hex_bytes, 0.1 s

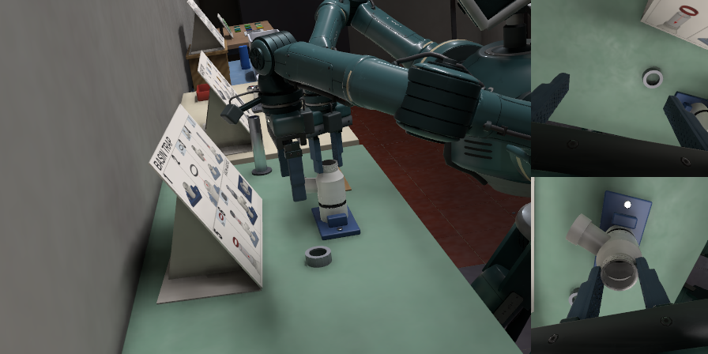R 66 434 1231, 0 100 0, 87 0 50, 38. L -9 363 971, 0 100 0, -13 0 99, 110. Base. Camera 569, -5 34 94, 99 15 0

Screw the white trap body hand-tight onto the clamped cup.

8008008007FF800A17BB1800800800800800800000800800800
